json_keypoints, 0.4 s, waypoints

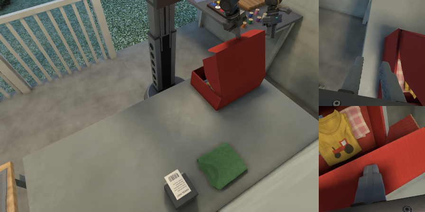R 478 139 1137, 26 36 -90, 3 93 38, 0. L 527 404 1049, 49 -14 -86, -7 -99 12, 27. Base. Camera 1047 -690 1777, -51 27 -82, 52 85 -5
{"right": {"points": [446.7, 96.3, 1244.3, 478.1, 129.7, 1132.9, 478.6, 148.2, 1140.4]}, "left": {"points": [468.3, 421.8, 1152.0, 525.7, 381.0, 1051.9, 529.1, 427.9, 1046.0]}, "base": [0.0, 0.0, 0.000]}

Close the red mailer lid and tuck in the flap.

{"right": {"points": [447.4, 96.4, 1243.1, 478.7, 128.3, 1131.1, 479.4, 149.6, 1139.8]}, "left": {"points": [470.6, 421.8, 1152.4, 527.8, 383.6, 1051.8, 531.0, 426.0, 1046.5]}}
